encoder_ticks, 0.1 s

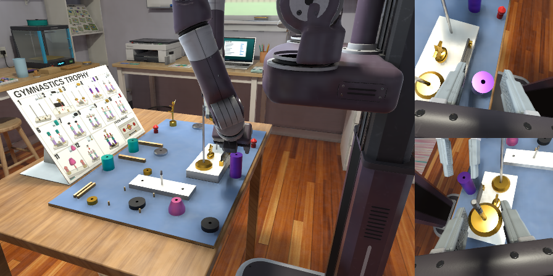R joints 5 45 34 102 63 45 0, 309 -69 161, -27 66 -70, 93 37 0, 50. L joints 1 33 78 93 115 51 -31, 219 34 104, 6 -71 -71, -100 -8 0, 54. Torso joints 807. Base. Camera 40 790 471, 30 -86 -40, -94 -33 0
2105,2556,2434,3205,2768,2561,2045,50,2060,2420,2941,3101,3354,2631,1692,54,807,0,0,2048

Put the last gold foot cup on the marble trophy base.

2105,2605,2447,3161,2790,2550,2019,41,2060,2420,2940,3100,3354,2631,1693,54,807,0,0,2048
